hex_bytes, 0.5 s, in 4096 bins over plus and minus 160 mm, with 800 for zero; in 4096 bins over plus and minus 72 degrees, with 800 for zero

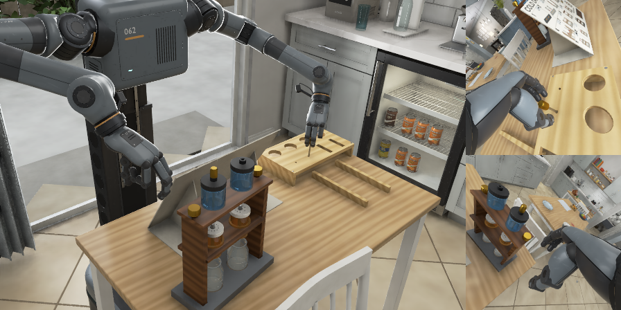R -167 566 822, 0 100 -1, 91 0 -40, 73, tips 17 2 123, 28 91 124, 6 92 124, -13 40 66. L 312 810 1501, 0 100 0, 21 0 98, 40, tips 17 -19 123, 26 -75 124, 6 -75 125, -13 -40 66. Base. Camera 937, 2 51 86, 100 -3 0

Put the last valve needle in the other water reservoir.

8008008008008008003E18008008008008008008008008008008008007FF7F1804800800800C318007948007FA86E8018008A2801800800800800800800
